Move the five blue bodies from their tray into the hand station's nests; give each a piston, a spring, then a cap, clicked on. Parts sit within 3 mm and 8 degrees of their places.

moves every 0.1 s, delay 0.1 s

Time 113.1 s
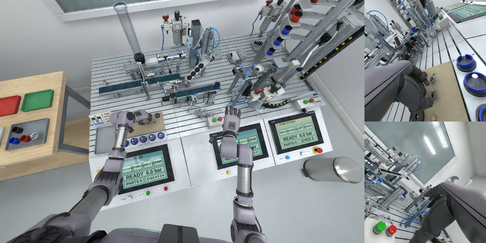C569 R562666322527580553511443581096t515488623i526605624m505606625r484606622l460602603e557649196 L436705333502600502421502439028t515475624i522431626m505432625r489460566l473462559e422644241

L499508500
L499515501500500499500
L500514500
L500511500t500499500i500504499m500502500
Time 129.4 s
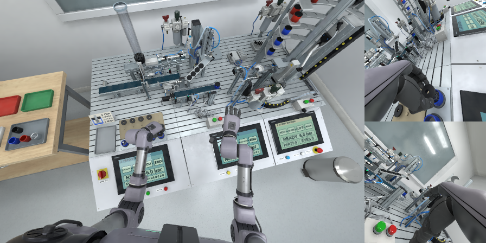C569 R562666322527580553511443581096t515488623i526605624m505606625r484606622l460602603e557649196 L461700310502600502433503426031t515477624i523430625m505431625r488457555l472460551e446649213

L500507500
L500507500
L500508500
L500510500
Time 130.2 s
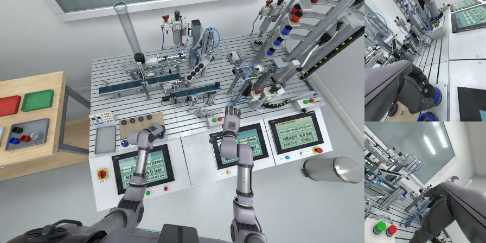C569 R562666322527580553511443581096t515488623i526605624m505606625r484606622l460602603e557649196 L461706310502600502433503426031t515476624i523430625m505431625r488457555l472460551e445649214

L500503500
L500504499
hold
hold
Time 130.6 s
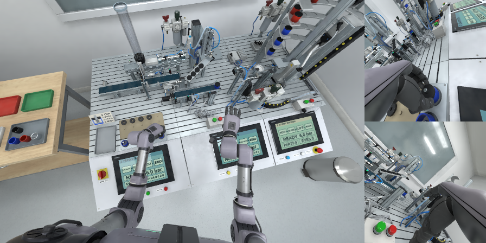C569 R562666322527580553511443581096t515488623i526605624m505606625r484606622l460602603e558649196 L461707311502600502433503426031t515477624i523430625m505431625r488457555l472460551e445649214

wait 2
L500499499
L500497499
L500496500
L500496500
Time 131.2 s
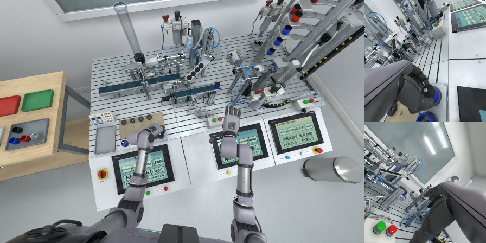C569 R562666322527580553511443581096t515488623i526605624m505606625r484606622l460602603e557649196 L461706310502600502433503426031t515477624i523430625m505431625r488457555l472460551e445649214

hold
hold
hold
L500502500
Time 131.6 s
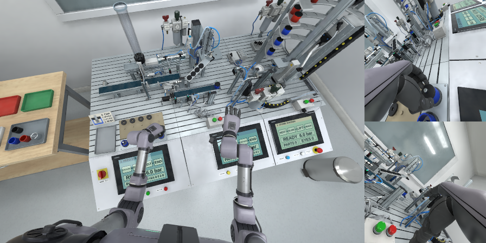C569 R562666322527580553511443581096t515488623i526605624m505606625r484606622l460602603e557649196 L461705310502600502433503426031t515477624i523430625m505431625r488457555l472460551e445649213

L500504499t501490498i500506499m500504499
L500504499t500496500i500502500m500501500
L500503500t500501500i500499500m500499500
hold
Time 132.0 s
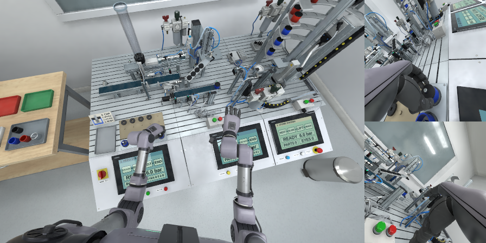C569 R562666322527580553511443581096t515488623i526605624m505606625r484606622l460602603e557649196 L461707310502600502433503426033t515477624i523429625m505430625r488457555l472460551e445649213

Lt500501500i500499500
Li500499500m500499500
L500501499t500503500i500497500m500497500
Lt501506500i501494500m500493500r500501503l500501502
Li500495500m500493500r500501505l500501504
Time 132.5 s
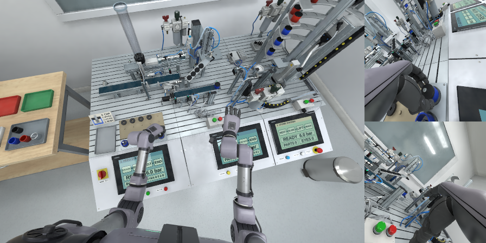C569 R562666322527580553511443581096t515488623i526605624m505606625r484606622l460602603e557649196 L461707310502600502433503426041t515481624i523425625m505425625r488458556l472460551e445649213

Lt500503500m500496500r500501506l500501504
L500497500r500501506l500501505
L500490500t500502500i500498500m500499500r500501505l500501504
L497486504l500501504
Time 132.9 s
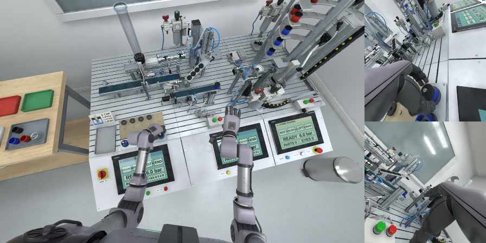C569 R562666322527580553511443581096t515488623i526605624m505606625r484606622l460602603e557649196 L461705310502600502433503426048t515485624i523422625m505421625r489459564l473462557e445649213

L491488515r500501502
L483491527
L476495536
L472498541
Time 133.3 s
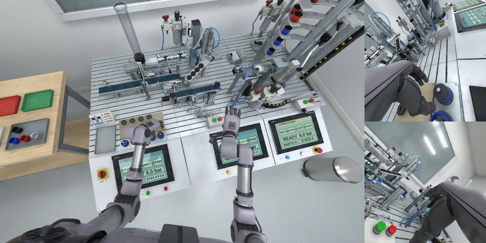C569 R562666322527580553511443581096t515488623i526605624m505606625r484606622l460602603e557649196 L454701320502600502433503426050t515486624i523421625m505420625r489460566l473462559e438649223

L470500543
L472501542
L475502537
L478505532500500501500
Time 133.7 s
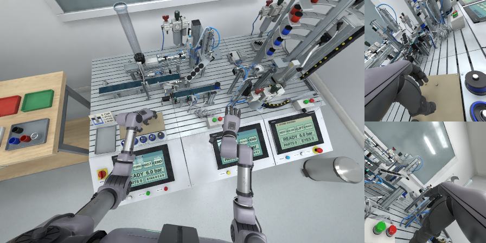C569 R562666322527580553511443581096t515488623i526605624m505606625r484606622l460602603e558649196 L442702338502600502433503426050t515486624i523421625m505420625r489460566l473462559e429645241

L483508524
L490509516
L495508507
L498506502
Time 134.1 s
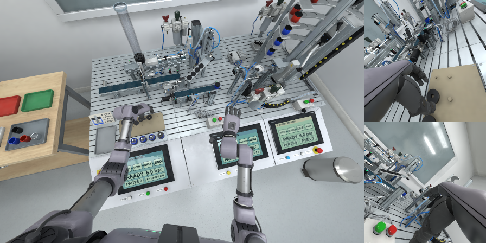C569 R562666322527580553511443581096t515488623i526605624m505606625r484606622l460602603e557649196 L437705346502600501433502426050t515486624i523421625m505420625r489460566l473462559e427641251

hold
hold
hold
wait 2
L500507501
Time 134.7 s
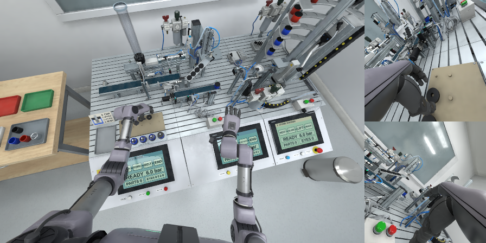C569 R562666322527580553511443581096t515488623i526605624m505606625r484606622l460602603e557649196 L437706346502600502433502426050t515486624i523421625m505420625r489460566l473462559e427641251

L500513501
L500514501
L500511500t500498500i500502500m500501500
L500508500t500494500i500505500m500505500
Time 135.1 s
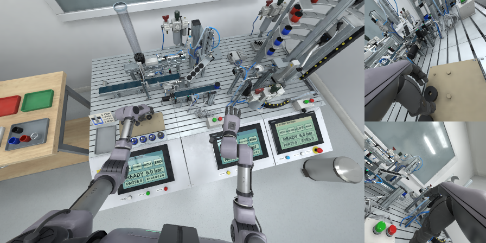C569 R562666322527580553511443581096t515488623i526605624m505606625r484606622l460602603e557649196 L437711346502600502433502426050t515486624i523421625m505420625r489460566l473462559e428640253

L500505500t500491500i499508500m500508500
Lt500495500i500505500m500504500
Lt500496500i500505500m500504500
Lt500499500i500501500m500501500
